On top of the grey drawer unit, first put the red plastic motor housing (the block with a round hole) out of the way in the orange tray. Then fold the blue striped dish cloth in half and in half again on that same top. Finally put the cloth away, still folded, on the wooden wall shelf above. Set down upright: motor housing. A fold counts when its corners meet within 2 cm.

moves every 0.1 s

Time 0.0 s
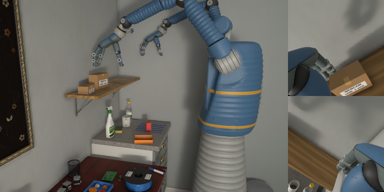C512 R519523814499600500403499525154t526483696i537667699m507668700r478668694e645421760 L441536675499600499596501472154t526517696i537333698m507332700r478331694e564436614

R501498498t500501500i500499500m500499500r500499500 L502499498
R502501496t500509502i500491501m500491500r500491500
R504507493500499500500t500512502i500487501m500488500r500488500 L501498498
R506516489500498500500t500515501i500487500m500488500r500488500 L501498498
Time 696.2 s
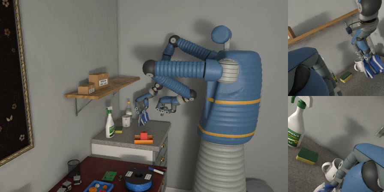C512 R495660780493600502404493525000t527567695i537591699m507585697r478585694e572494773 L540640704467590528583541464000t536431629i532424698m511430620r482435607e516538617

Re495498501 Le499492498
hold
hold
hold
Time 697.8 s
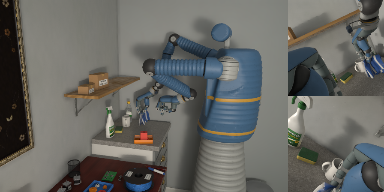C512 R498658779495600502403494525000t527567695i537591699m507585697r478585694e572491773 L540639704467590528583541464000t536431629i532424698m511430620r482435607e516536617

R519492497499500496500 L501498499
R521493497499500495500
R523494497499500494500
R523495496499500494500
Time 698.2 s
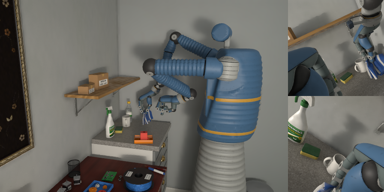C512 R505656779500600500403500525000t527567695i537591699m507585697r478585694e574487772 L540639704467590528583541464000t536431629i532424698m511430620r482435607e516536617

R524496496498500495500
R525497495499500495500
R526498495499500495500
R525498495499500495500
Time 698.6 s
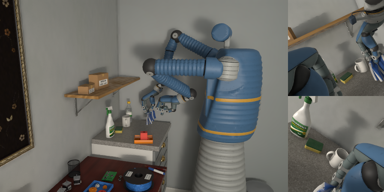C512 R513656777505600499403505526000t527567695i537591699m507585697r478585694e576484772 L540639704467590528583541464000t536431629i532424698m511430620r482435607e516536617

R524498495499500495500
R524499496498500495500
R524499495499500495500
R525499495499500495500
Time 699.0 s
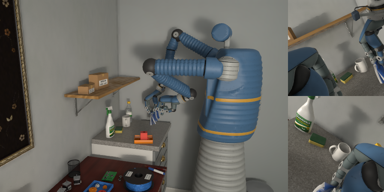C512 R522656776510599497404511526000t527567695i537591699m507585697r478585694e578482773 L540639704467590528583541464000t536431629i532424698m511430620r482435607e516536617

R525500494499500495500
R525500494499500495500
R523501494499500495500
R520501495499500496500
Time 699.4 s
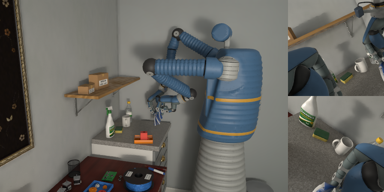C512 R530657774515599496405516525000t527567695i537591699m507585697r478585694e578480772 L540639704467590528583541464000t536431629i532424698m511430620r482435607e516536617

R516501496499500496500
R512501497
hold
R504499498
